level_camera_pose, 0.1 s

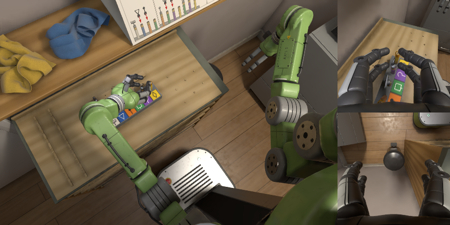R 467 819 484, 0 100 0, -83 0 -56, 126, tips 18 -74 147, 18 74 147, -18 74 147, -18 -74 147. L -38 751 317, 48 57 66, 81 0 -59, 17, tips 18 16 146, 18 -16 147, -18 -17 147, -18 17 147. Base. Camera 894, 8 96 27, 100 -8 0
R617705371500600500417500444126t500500500i500500500m500500500r500500500 L490688329548557566581500441017t500500500i500500500m500500500r500500500 B500500500

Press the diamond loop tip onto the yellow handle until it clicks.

L489686328549557566581500441017t500501501r500501500
